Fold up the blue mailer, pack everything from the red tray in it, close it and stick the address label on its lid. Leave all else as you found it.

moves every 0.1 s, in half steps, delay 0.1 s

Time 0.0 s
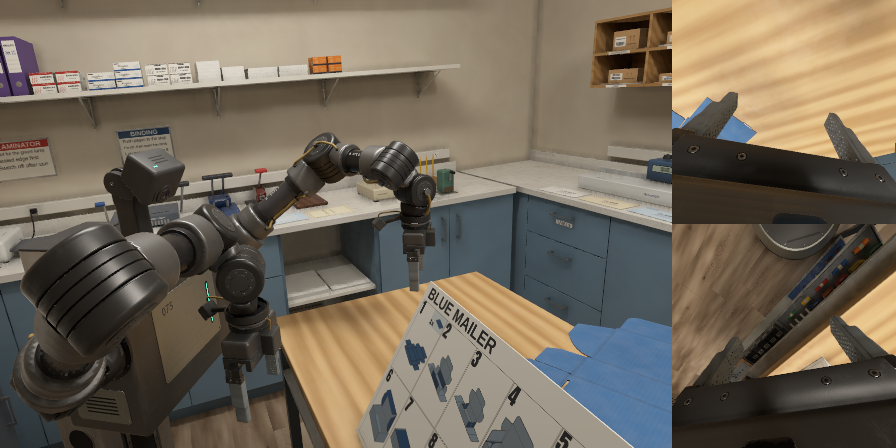C517 R461620412500600500525500597110e440542353 L541612500500600500525500597110e493543540

hold
R504498499499500496500 L505504491499502498500
R507492497497502493500e487484505 L517510478498506494500e503502486
R515486494495504487500e475468512 L533520459494512491500
R520480490492506480500e466456518 L546530443493516488500
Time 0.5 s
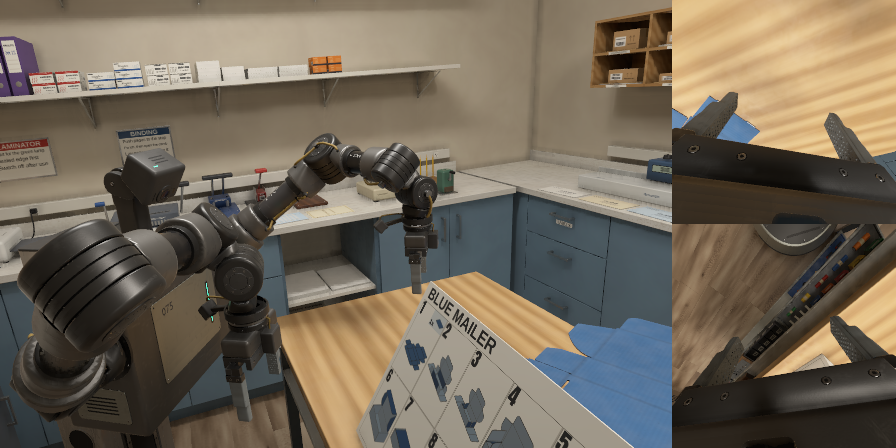C517 R462619412503600499526500597110e440541353 L543614497502600499527500596110e494543539

R523478488490508476500e461452522 L555536433491520484500
R525476488490508474500e463456521 L558538431490520485500
R525476488492508475500e466460522 L560536430489520483500
R525476488491506473500e465460525 L558536431489520483500
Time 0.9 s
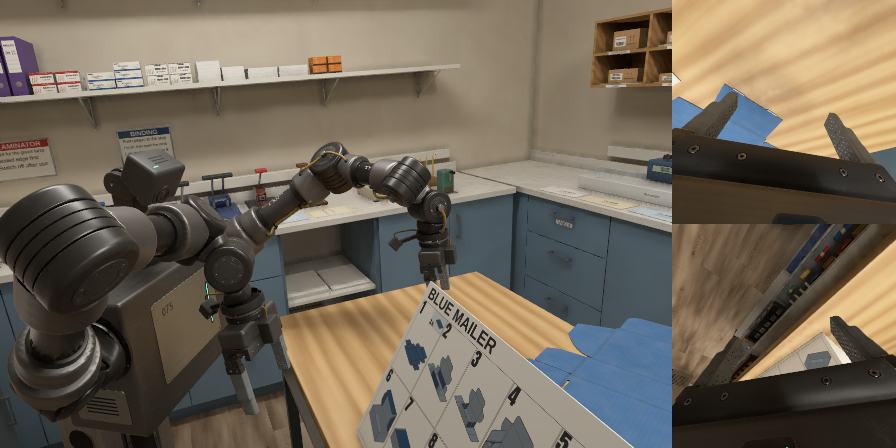C517 R466615409519598492531502595110e433533357 L553620484510599493540503592110e497548531

R525476488490508474500 L557538427491522482500
R523474488490506474500e474470528 L556538426491520482500
R524472486490508476500 L557538427489520483500
R525472488490508476500 L558538429489520483500
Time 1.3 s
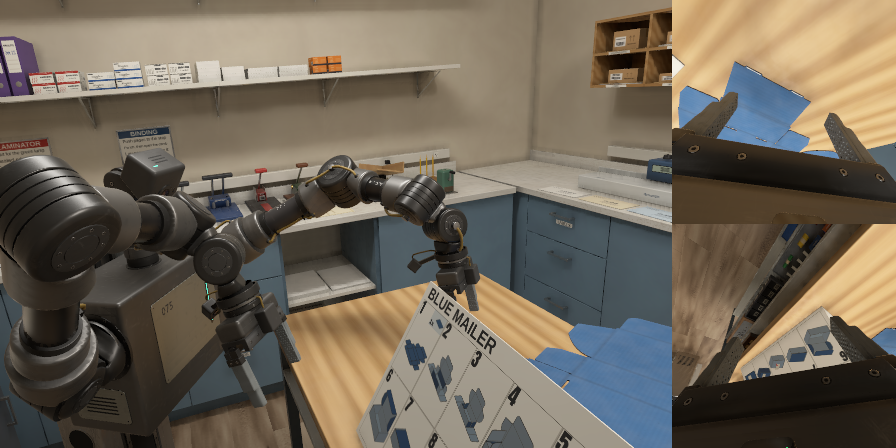C517 R471610407535593485535502594110e427526362 L564628470520597484552503585110e501555523

R525474488490508474500 L558536429489520483500
R525476488490506474500e484478530 L558536429491520482500
R525476488491506473500e476472536 L557536427491522482500
R524474486491508473500 L559538427491522482500
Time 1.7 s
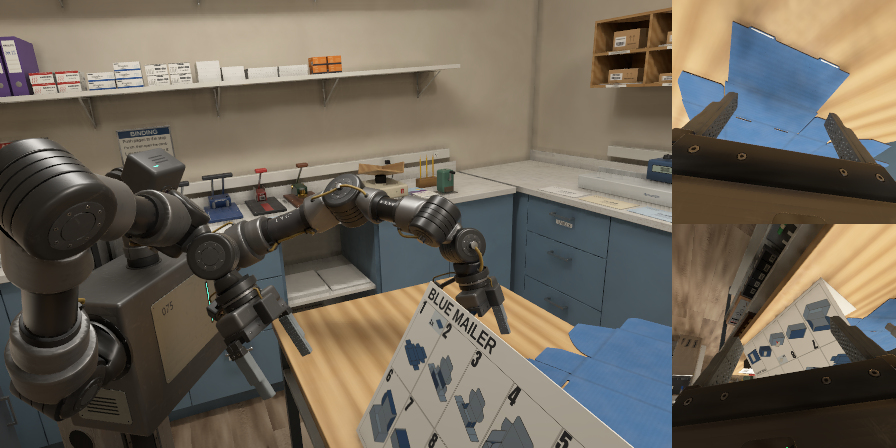C517 R476605405549584477540502592110e424522367 L575635457527593475564502577110e504565513

R521476487491506478500e484478535 L552532436490518485500
R516482491493504483500 L541526447491514489500
R510488494496504489500 L525514466494508491500
R504494499 L510506483498504494500
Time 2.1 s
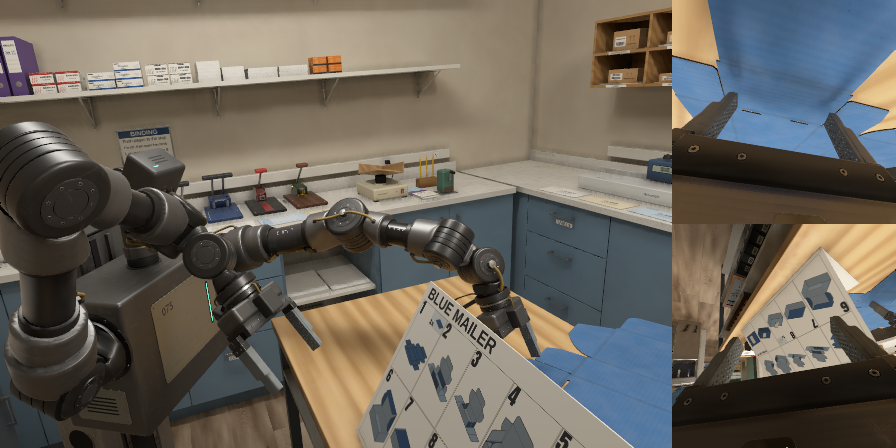C517 R480601402559576471544500590110e421518373 L584641445531589467572501569110e505576501

hold
hold
hold
L502510499
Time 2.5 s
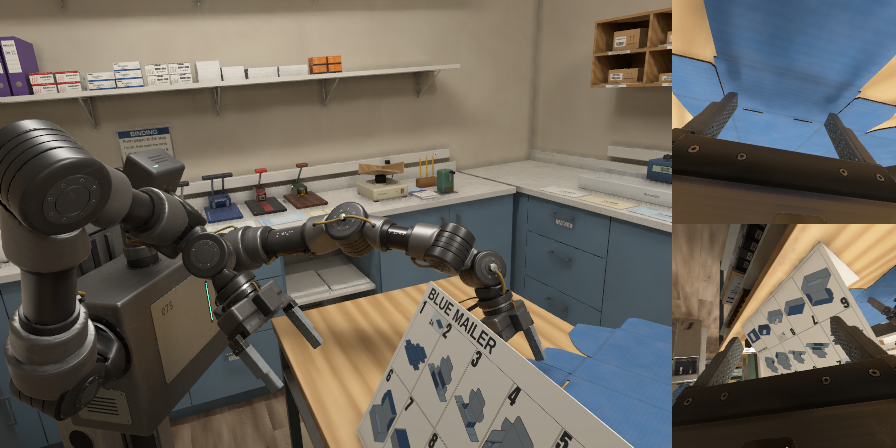C517 R480601402560575470545500589110e421517374 L585641444532588466573500568110e505578499

L500520500
L500526500
L500522500
L500516500
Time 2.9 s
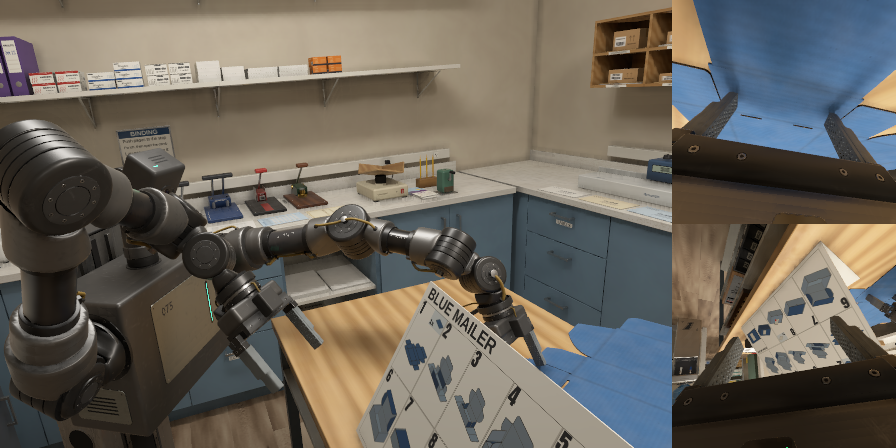C517 R480601402560575470545500589110e421517374 L585645444532588466573500568110e505580500

hold
hold
L498506512
L496506523501502502500
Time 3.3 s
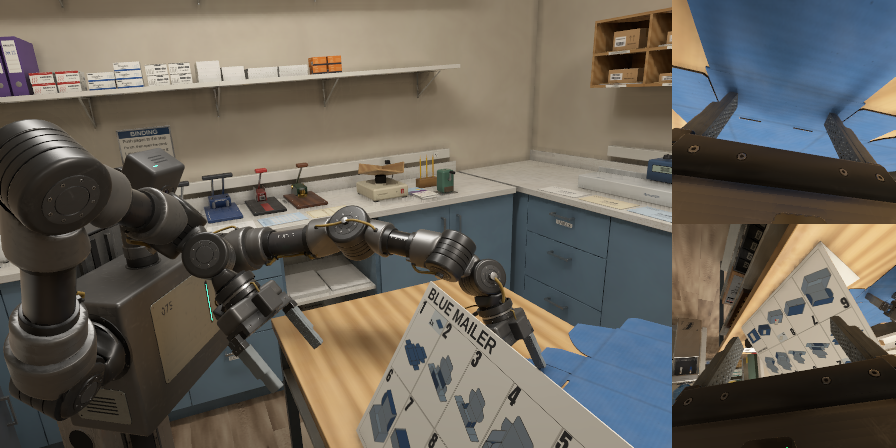C517 R480601402560575470545500589110e421517374 L585646444532588466573500569110e506581500

L496506538501504502500
L493506548500506500500
L493506552500506500500
L492504555503506501500
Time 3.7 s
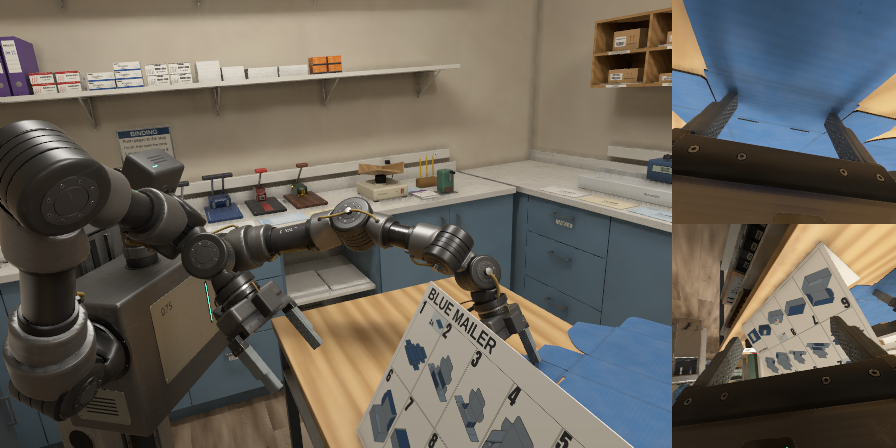C517 R480601402560575470545500589110e421517374 L584646451532588464575500566110e508578508

L492504555503506501500
L492504555503506501500
L492504555503506501500
L494504554501506502500
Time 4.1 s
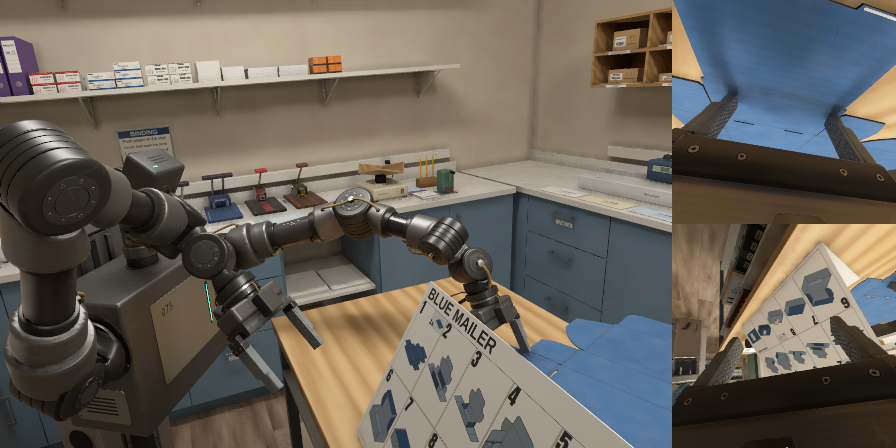C517 R480601402560575470545500589110e421517374 L582646460530588463577500563110e509575521

L495504545
L496504534503504501500
L497504519
hold
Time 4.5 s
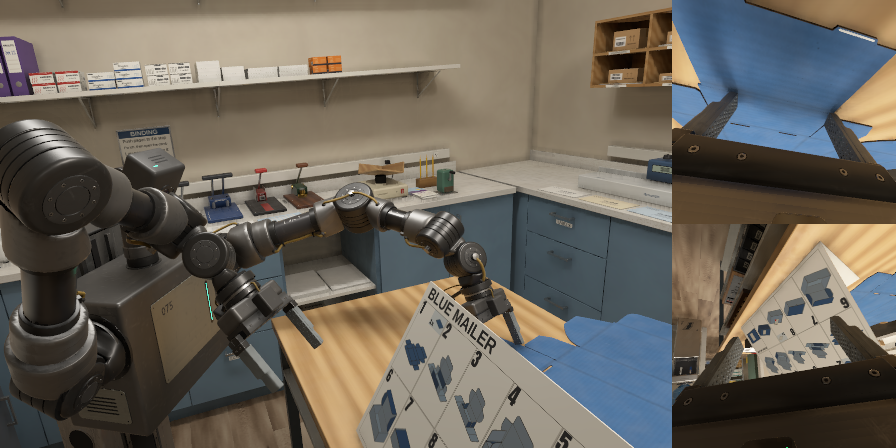C517 R480601402560575470545500589110e421517374 L582646468529588463579500561110e509574530

hold
L501504502500500500500
hold
hold
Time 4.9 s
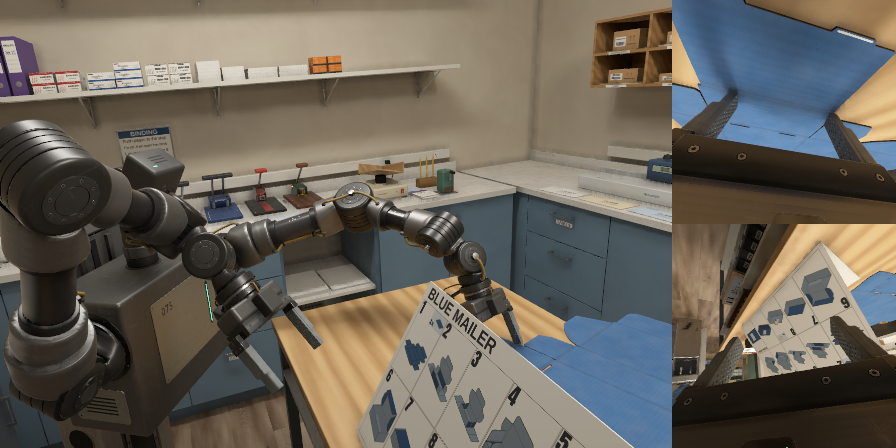C517 R480601402560575470545500589110e421517374 L581646469529588462579500561110e509574530

L501504502501500502495
L501504502501500502485
L501506502
L499508498500502500486
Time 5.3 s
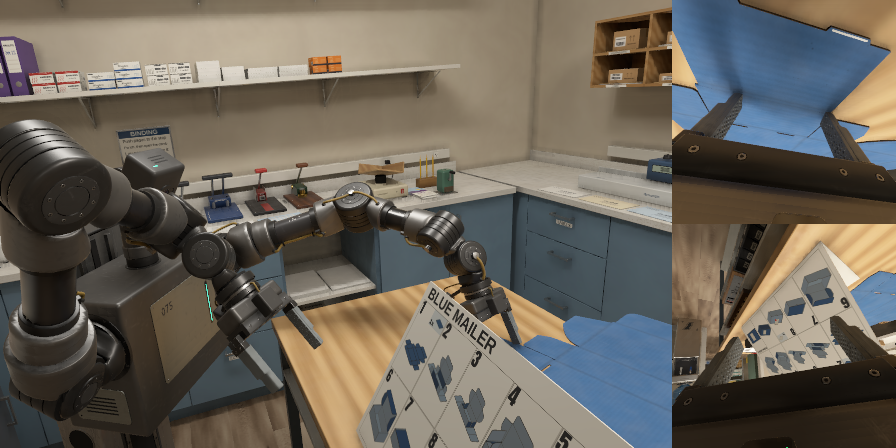C517 R480601402560575470545500589110e421517374 L582646469529588463579500561095e509574530

L501510497
L501510497500502500494
hold
L504512499501502502500
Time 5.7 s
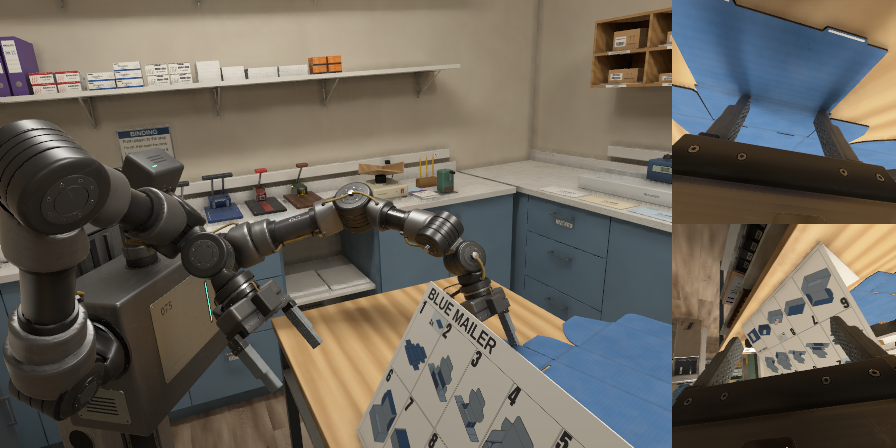C517 R480601402560574470545500589110e421517374 L582646469529588462580500560080e509574531

L501512504
L502510510e500496504
L502510521502504499500
L501512530
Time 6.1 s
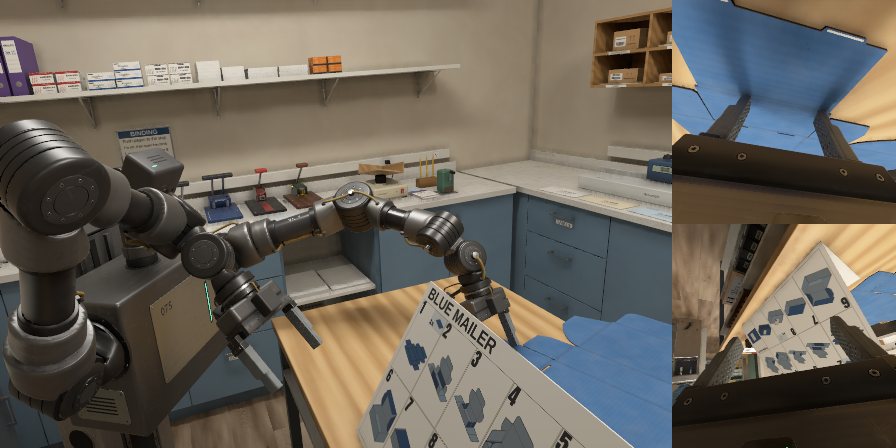C517 R480601402560575470545500589110e421517374 L582646470528588462581500559080e509574531

L500512537501504502500
L501512539
L502512536503504501500
L502512536
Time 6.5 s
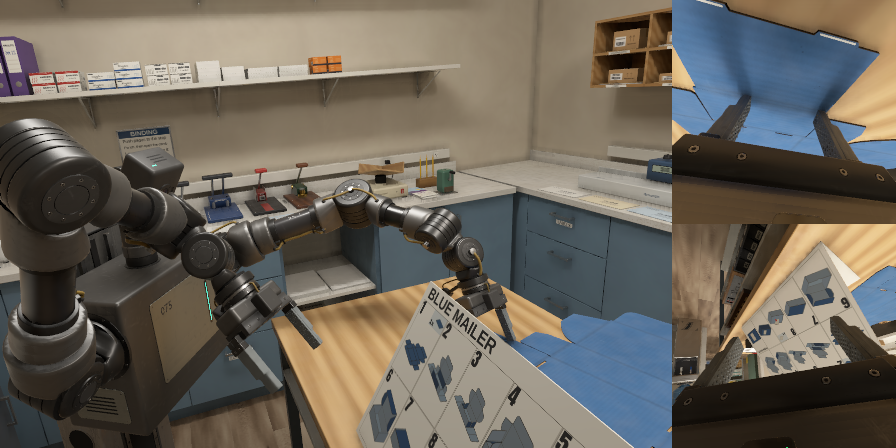C517 R480601402560575470545500589110e421517375 L581646475527588460582500557079e509573536

L500512537503502501500
L501512539503502501500e500510528
L501512540503502501500
L501512540503504501500
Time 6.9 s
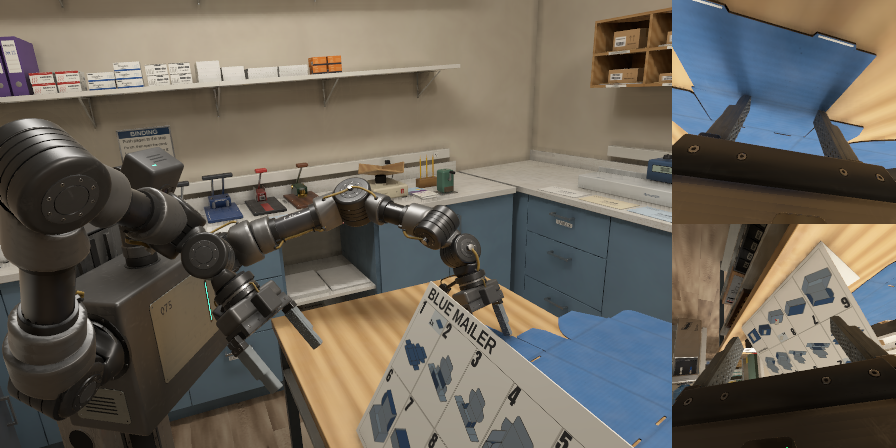C517 R480601402560575470545500589110e421517375 L581646481526588460583500555080e509573541

L501512540
L501512539503502501500
L501512539503502501500
L500512537
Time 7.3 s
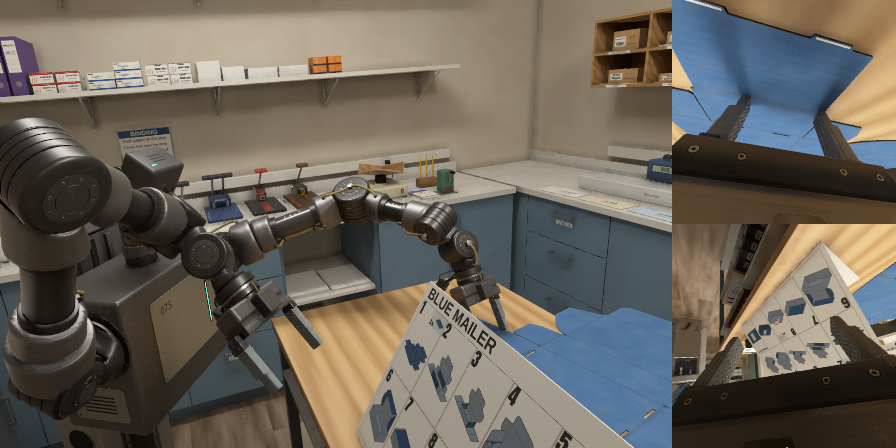C517 R480601402560575470545500589110e422517375 L581646488526588460584500554080e508574546

L500512532501502502500
L502512527
hold
L502512510503500501500
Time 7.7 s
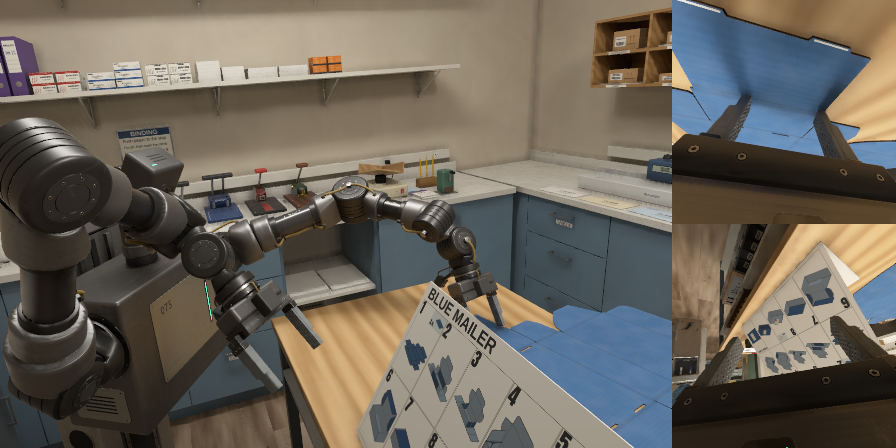C517 R480601402560575470545500589110e422517375 L581646493525588459585500552080e507574550

hold
hold
L501510513
L500510522503502501500
L500512532503504501500
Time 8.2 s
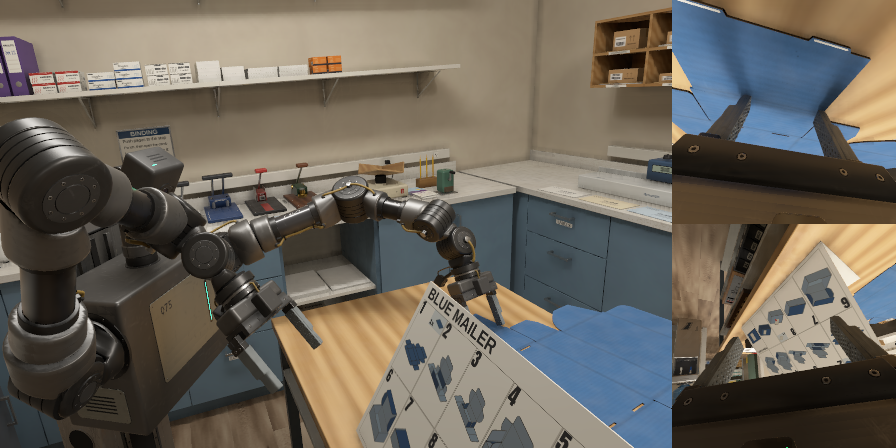C517 R480601402560575470545500589110e421517375 L581646493525588459586500552080e507574550

L498512538503504503500
L496512543505504502500
L496512545505504502500
L497512546505506502500
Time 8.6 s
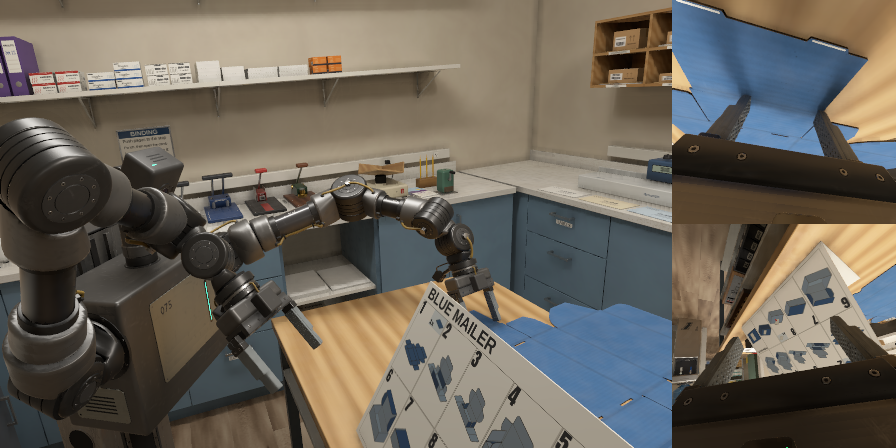C517 R480601402560575470545500589110e421517375 L580646499523588459587500549080e506573553

L497512546505506502500
L497512546505506502500
L497512546e496512521
L497510546503504501500
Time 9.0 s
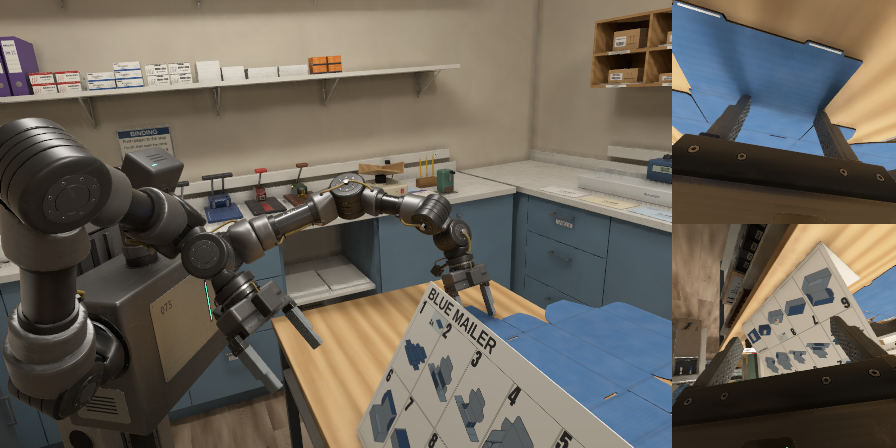C517 R480601402560575470545500589110e421517375 L579646507520589460589500545080e505573557

L497510546503506501500
L497510546505506502500
L496512545505506502500
L498512542
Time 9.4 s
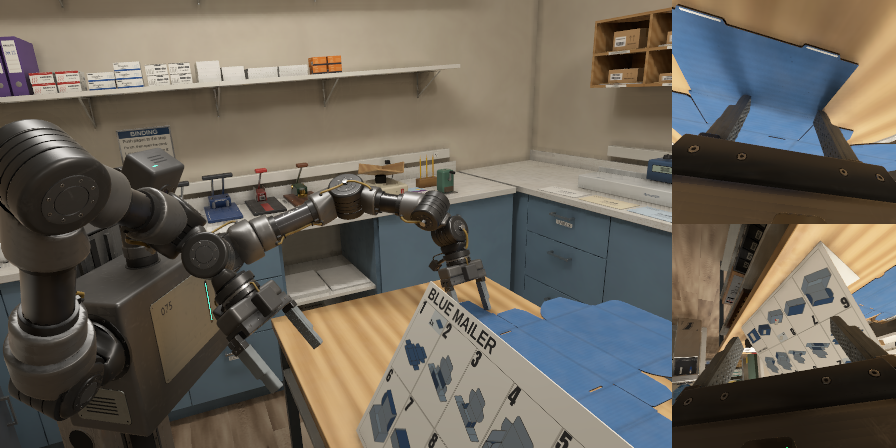C517 R480601402560575470545500589110e421517374 L578646515518590460591500542080e504574561

L498512542503506501500e499512513
L497512546505506502500
L497514546505506502500
L497514546505506502500
